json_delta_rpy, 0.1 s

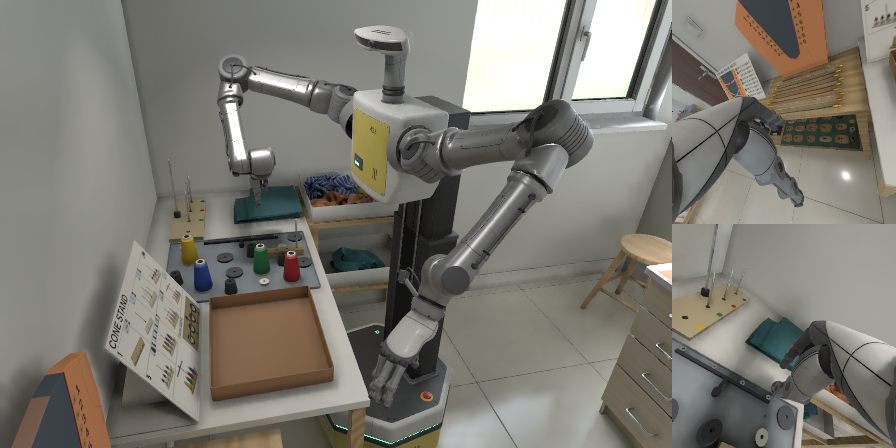R 391 -314 195, -1 -9 -100, -22 -97 9, 12, tips 15 30 134, 17 71 136, 7 47 80, -10 43 71. L 378 618 213, 0 0 -100, -92 -40 0, 104, tips 9 10 133, 25 -112 135, 6 -113 135, -11 -113 131. Base. Camera 784 1188 948, -37 -79 -49, -91 42 2

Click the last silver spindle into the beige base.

{"right": {"position": {"x": -14.8, "y": 17.4, "z": 0.8}, "rotation": {"roll": 0.1, "pitch": -0.2, "yaw": -0.9}}}
